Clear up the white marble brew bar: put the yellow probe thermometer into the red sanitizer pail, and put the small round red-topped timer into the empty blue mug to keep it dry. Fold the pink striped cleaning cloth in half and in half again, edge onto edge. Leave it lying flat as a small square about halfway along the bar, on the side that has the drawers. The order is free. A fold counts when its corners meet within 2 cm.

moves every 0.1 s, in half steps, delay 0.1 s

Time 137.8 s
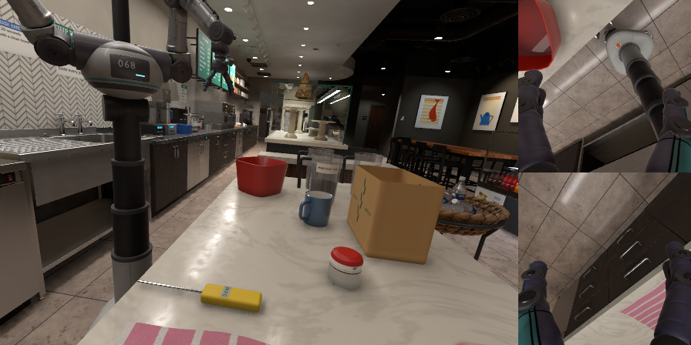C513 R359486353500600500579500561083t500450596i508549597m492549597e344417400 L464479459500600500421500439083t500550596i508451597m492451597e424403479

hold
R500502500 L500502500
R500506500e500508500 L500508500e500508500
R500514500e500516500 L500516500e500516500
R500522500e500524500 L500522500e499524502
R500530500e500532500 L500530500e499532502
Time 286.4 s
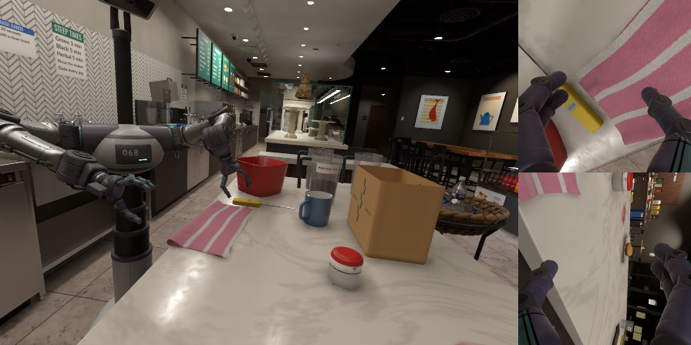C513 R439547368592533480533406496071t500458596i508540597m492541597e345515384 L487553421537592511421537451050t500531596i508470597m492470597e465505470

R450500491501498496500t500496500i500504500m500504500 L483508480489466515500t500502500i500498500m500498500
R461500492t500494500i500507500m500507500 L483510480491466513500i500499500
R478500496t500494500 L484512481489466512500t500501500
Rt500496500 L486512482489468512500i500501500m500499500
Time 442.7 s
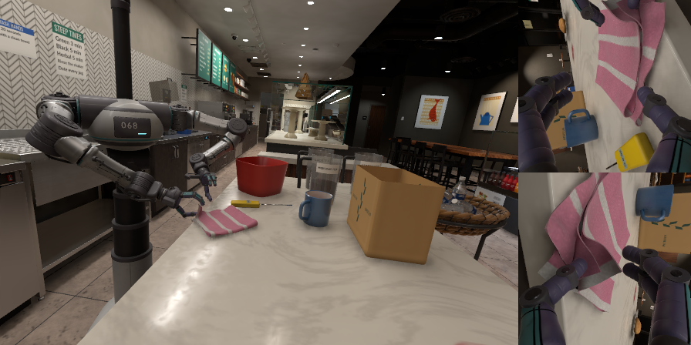C513 R460567415591539513538408505026t500481596i508518596m492518597e379518395 L465560436544534417485594530049t500531596i508471597m492471597e477514506

R506502502498500533500
R506502499495500534500
R506502499495500534500
R507502500495500534500
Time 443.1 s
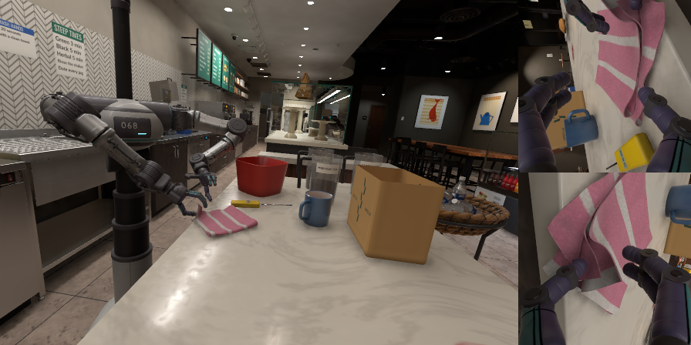C513 R462568416578562511562422508026t500481596i508518596m492518597e389503402 L465560436544534417485594530050t500531596i508470597m492470597e477514506

R507500500497500528500
R504500501497500520500
R502500501499502512500
hold
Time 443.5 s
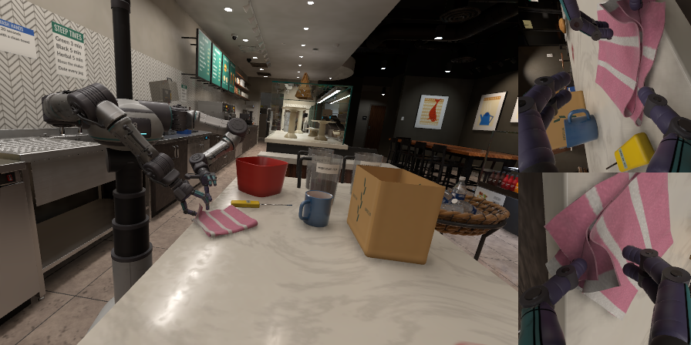C513 R463569416567574509573432509026t500481596i508518596m492518597e394498410 L465560436544534417485594530050t500531596i508470597m492470597e477514506

R500500500499500502500
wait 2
Rt500501500i500499500m500498499
R497502500t500503500i500498500m500497499
R496502499t500508498i500494499m500493498
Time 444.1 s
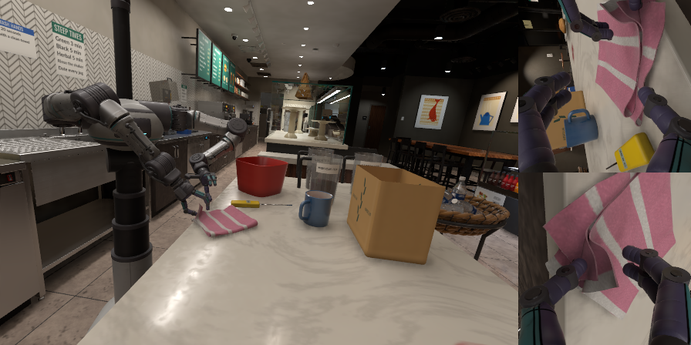C513 R463569416566574509574433510025t500482596i508518596m492518597e394498410 L465560436544534417485594530050t500531596i508470597m492470597e477514506

R496502499t500502500i500498500m500498500
R496502499t500503501i500496501m500497501
R496504499t500500501i500499500m500500501
R496504499t500507498i500495499m500495499
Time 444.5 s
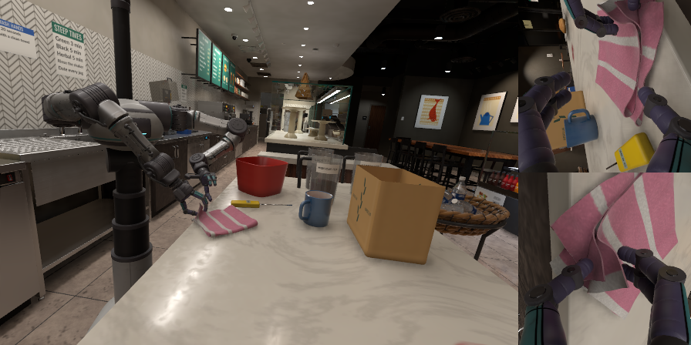C513 R462569415566574509574433510018t500486595i508515596m492514596e394498410 L465560436544534417485594530050t500531596i508470597m492470597e477514506

R496504499t500502500i500498500m500498500
R494502501t500504500i500496500m500496500
R496502502t500502501i500497501m500497501
R497502500t500503500i500496500m500496500
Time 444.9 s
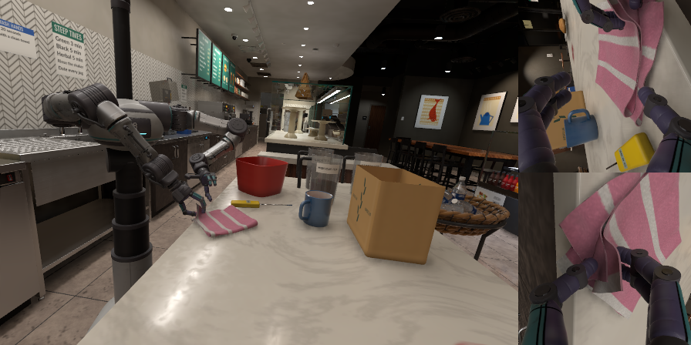C513 R461570415566574509574433510010t500490596i508511597m492511597e394498409 L465560436544534417485594530050t500531596i508470597m492470597e477514506

Rt500504500i500495500m500495500
R498502499t500504500i500495500m500495500
R498500499t500504500i500495500m500495500
R498492499502502494500t500504500i500495500m500495500
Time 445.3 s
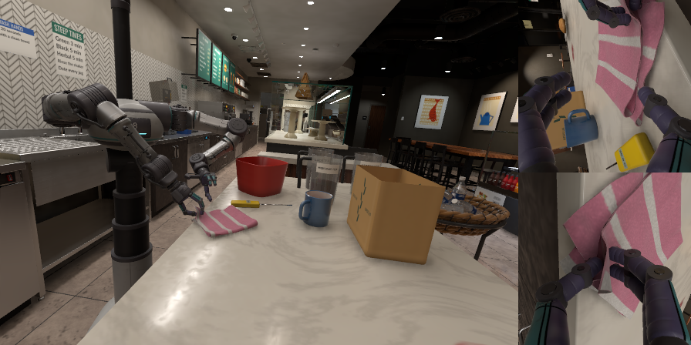C513 R460571415566574509574433510001t500494596i508506597m492506597e393499409 L465560436544534417485594530050t500531596i508470597m492470597e477514506

R498482499501504488500t500505500i500494500m500494500
R500472497501506481500m500494500
R502466497501506478500t500507499i500492499m500493499
R501464496502506477500t500507497i500493497m500494497
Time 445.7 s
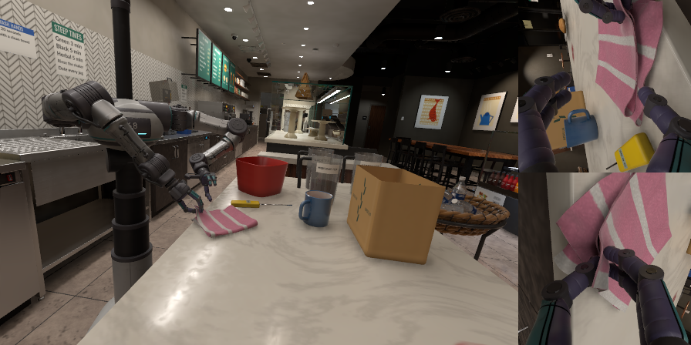C513 R461566415574567508567426507000t500494598i508504599m492504599e390497405 L465560436544534417485594530050t500531596i508470597m492470597e477514506

R501466496502506477500t500514493i500488494m500488494
R500472497501506478500t500520488i500483491m500483491
R501478498501504486500t500520487i500483490m500482490
R500488500500502493500
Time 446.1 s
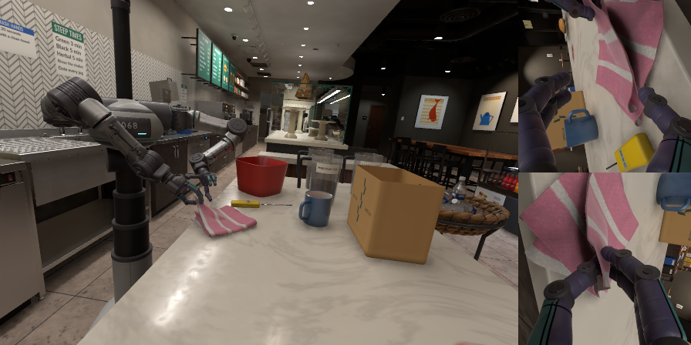C513 R461560414584555505555416503000t500495597i508502598m492503598e387497401 L465560436544534417485594530050t500531596i508470597m492470597e477514506

Rt500520488i500484491
hold
hold
L501504491502498501500t500499500i500501500m500501500
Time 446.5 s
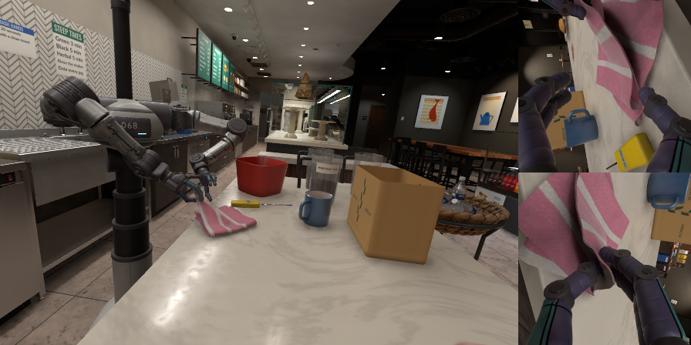C513 R461559414585553505553415503000t500495597i508502598m492503598e387497401 L465560436544534417485594530050t500531596i508470597m492470597e477514506

L504510481503496502500t500498500i500502500m500502500
L506514472505494504500t500496500i500503500m500503500
L506516468508494503500t500489499i500508500m500508500
R500498500 L508516466508496503500t500498500i500502500m500502500
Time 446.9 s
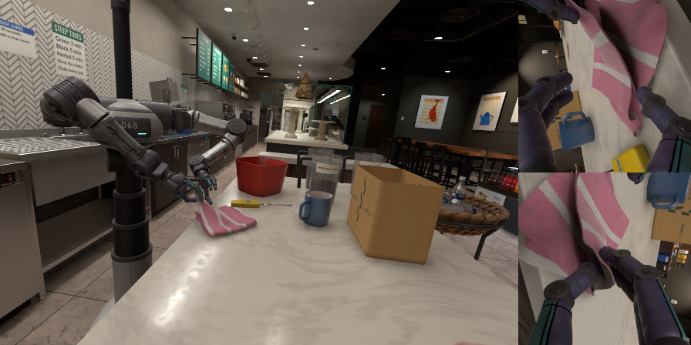C513 R461559414585553505553415503000t500495597i508502598m492503598e387497401 L467563430546538420481593533043t500527596i508473597m492473597e477515499

L511514468505496504500t500497500i500503500m500503500
L514510471t500502500i500499500m500499500
L517506473m500500501
L519504477m500500501
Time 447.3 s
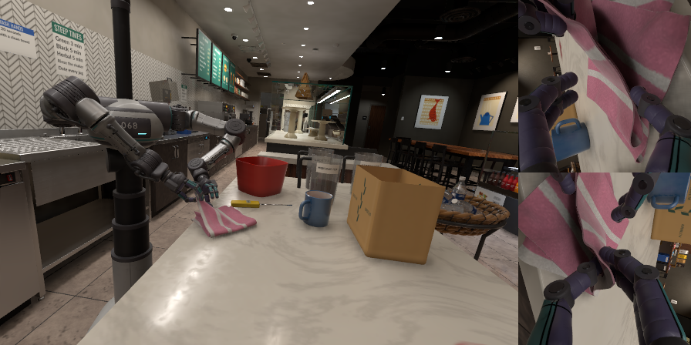C513 R461559414585553505553415503000t500495597i508502598m492503598e387497401 L470565424547540421479591535039t500525596i508475597m492475597e477515493

L518502486502500501500t500498500i500502500m500502500
L518500499504500501500t500495499i500504499m500504499
L519500509506500502500t500499500i500501500m500502499
L519502514505500504500t500499500i500501500m500501500
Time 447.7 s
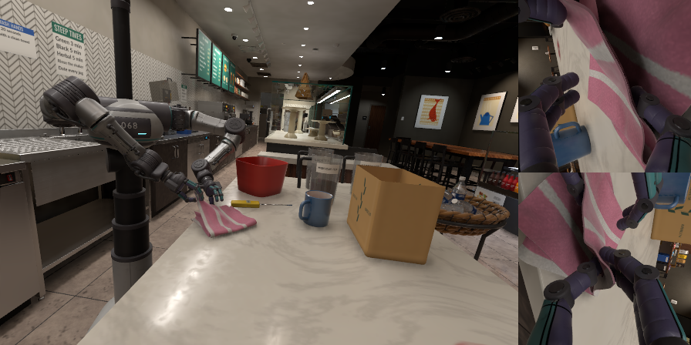C513 R461559414585553505553415503000t500495597i508502598m492503598e387497401 L473566422547542422479591537035t500523596i508477596m492477597e477514493

L518502516505500504500t500493499i500506499m500506499
L515500516505500504500t500499500i500501500m500501500e502496524
L512498511t500496500i500504500m500504500e502498521
L505500506502500501500t500501501i500500501m500499501
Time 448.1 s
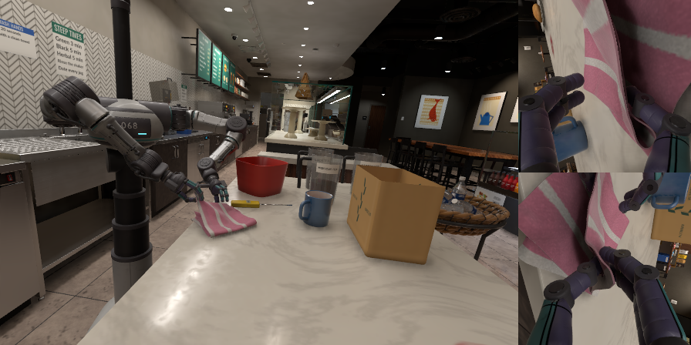C513 R461559414585553505553415503000t500495597i508502598m492503598e387497401 L477566426545546424476589540029t500520595i508480596m492480596e477512498

hold
L500500500m500499500
Lt500501500
Lt500499500i500501500m500501500
L499500502
Lt500498500i500502500m500502500
L499502502
L499504502t500494499i500505499m500505499
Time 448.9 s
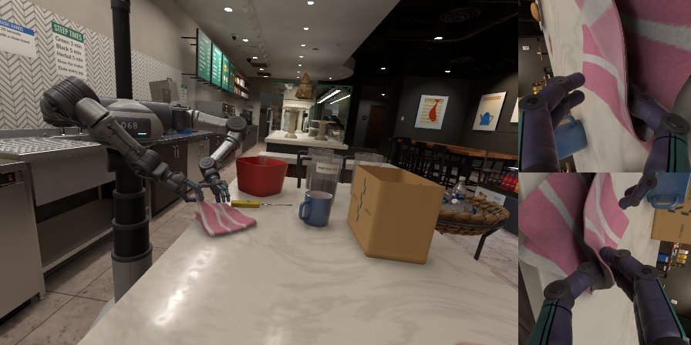C513 R461559414585553505553415503000t500495597i508502598m492503598e387497401 L477566426545547424476589540027t500519596i508481597m492481597e477512498

L498504503t500498500i500502500m500502500
Lt500496500i500504500m500504500
L499502502t500496500i500504500m500504500
L499504502t500495500i500505500m500505500
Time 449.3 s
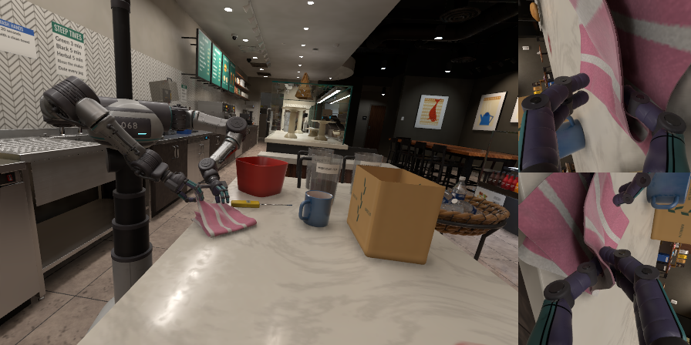C513 R461559414585553505553415503000t500495597i508502598m492503598e387497401 L477567427545547424476589540021t500516596i508484597m492484597e477513498

L498504503t500495500i500505500m500505500
L499504504t500495500i500505500m500505500
L499504504t500496500i500505500m500505500
Lt500498499i500502499m500502499
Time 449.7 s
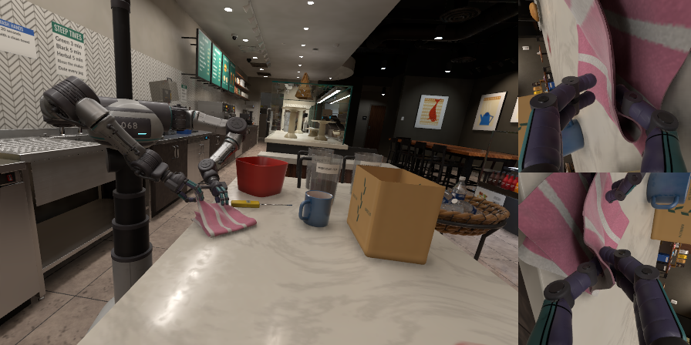C513 R461559414585553505553415503000t500495597i508502598m492503598e387497401 L477568427545546424476589540010t500511596i508489597m492489597e477513498

L499502502t500493497i500506498m500506498
L499502502t500498500i500502500m500502500
Lt500497501i500503501m500503501
R500500500501502498500 L500498500t500498502i500503501m500503501
